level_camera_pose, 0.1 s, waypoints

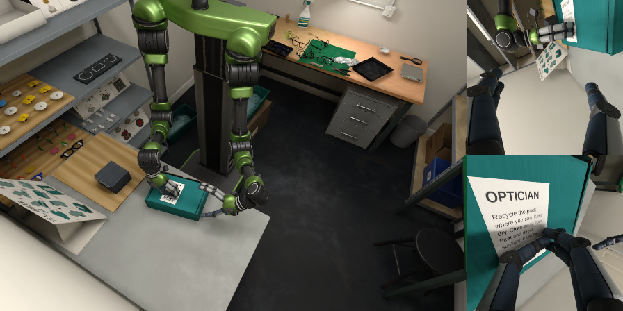R -206 1087 563, 64 71 -31, 73 -68 -7, 0, tips 0 -1 143, 12 5 147, -12 4 146. L -65 967 477, -97 13 19, 4 89 -46, 126, tips 0 75 145, 12 -74 146, -12 -74 146. Base. Camera 1979, 5 80 60, 100 -6 0
R449772391564571469573432493000t500500500i500500500m500500500 L484742369403513519504589454126t500500500i500500500m500500500 B500500500

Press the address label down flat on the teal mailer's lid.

R449771391563571469574433494000t500503499i500494497m500494498 L484742369403513519503589455125 B500501500
